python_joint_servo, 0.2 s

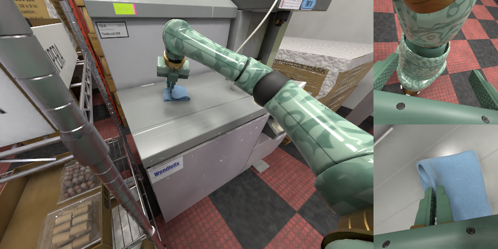R joints 115 35 -69 79 99 -110 -82, 758 -251 907, 52 -7 -85, -36 -92 -15, 5. L joints 71 146 -75 136 -71 122 -172, 153 354 874, -38 -75 -53, -91 40 9, 110. Torso joints 88. Camera 270 -43 1124, 67 -39 -63, -51 -86 0
right.servo_j([2.015, 0.612, -1.208, 1.371, 1.720, -1.919, -1.435])
right.gripper.move(0.005)
left.servo_j([1.234, 2.541, -1.310, 2.375, -1.238, 2.124, -3.008])
left.gripper.move(0.110)
torso.move(0.088)

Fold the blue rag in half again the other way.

right.servo_j([2.046, 0.614, -1.208, 1.352, 1.762, -1.968, -1.440])
right.gripper.move(0.000)
